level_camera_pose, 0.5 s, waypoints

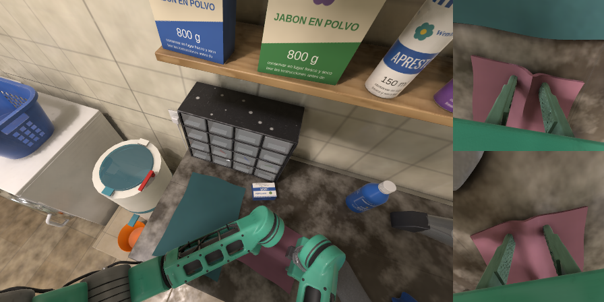R 224 745 24, 0 100 1, -48 1 -88, 50. L 98 747 94, 1 100 0, 48 -1 88, 38. Base. Camera 751, 0 85 53, 100 0 0
R556686256500600501452501412050 L524687274501600500548499588038 B500500500

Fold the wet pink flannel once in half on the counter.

R556689255500600500451500413028 L524689273500600500548500587023
